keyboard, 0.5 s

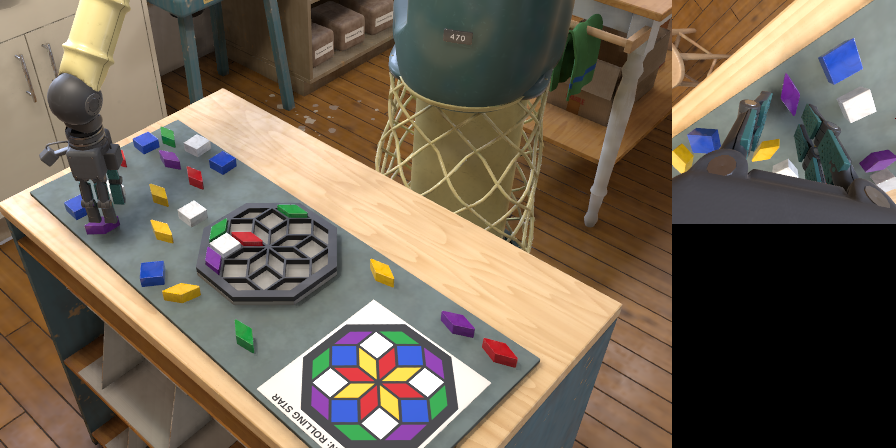R -435 911 1092, 1 100 0, 7 0 100, 42. Base. Camera 987, -1 66 75, 100 1 0

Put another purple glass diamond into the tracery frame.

> a19 f6 w6 q4
